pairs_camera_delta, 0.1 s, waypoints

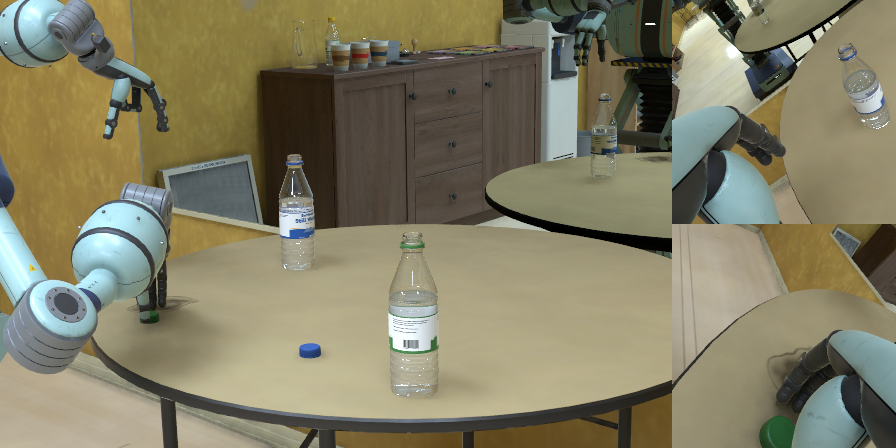R -307 135 1800, 2 97 23, -16 -23 96, 47, tips 15 16 124, 21 78 125, 4 78 125, -12 78 122. L -356 -170 1996, 3 97 22, -71 18 -69, 96, tips 15 12 123, 23 -104 125, 6 -106 125, -10 -40 66. Camera 1294, -3 -97 -22

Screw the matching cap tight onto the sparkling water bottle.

R: position x=+10 y=-33 z=-22 rotation rx=-0.3 ry=+0.2 rz=-0.4 grip=+17 thumb thumb_x=+0 thumb_y=-10 thumb_z=+0 index index_x=+0 index_y=+10 index_z=+0 middle middle_x=+0 middle_y=+9 middle_z=+0 ring ring_x=+0 ring_y=+10 ring_z=+0 | L: position x=+8 y=+36 z=-26 rotation rx=+0.3 ry=+11.2 rz=+2.6 grip=-13 thumb thumb_x=+0 thumb_y=-10 thumb_z=+1 index index_x=+1 index_y=+12 index_z=+1 middle middle_x=+0 middle_y=+10 middle_z=+0 ring ring_x=+0 ring_y=+0 ring_z=+0
